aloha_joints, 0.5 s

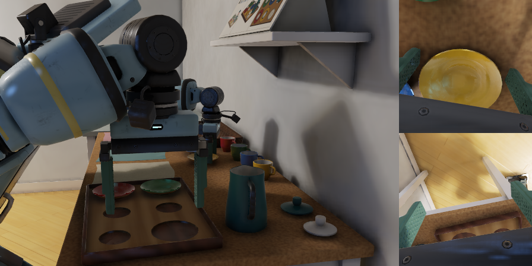R joints 154 88 -93 104 -82 115 -73, 392 -531 181, 0 0 -100, -100 0 0, 110. L joints 125 33 -91 65 91 -89 13, 655 264 26, 0 0 -100, -35 -94 0, 110. Torso joints 281. Base. Camera 352 -1037 378, 19 96 -20, 98 -20 0
[2.186, 0.569, -1.592, 1.143, 1.586, -1.558, 0.220, 1.00, 2.691, 1.542, -1.623, 1.813, -1.438, 2.015, -1.268, 1.00, 0.281, 0.000, 0.000, 0.000]

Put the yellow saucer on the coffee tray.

[2.186, 0.615, -1.620, 1.222, 1.592, -1.531, 0.253, 1.00, 2.690, 1.542, -1.623, 1.813, -1.438, 2.014, -1.268, 1.00, 0.281, 0.000, 0.000, 0.000]
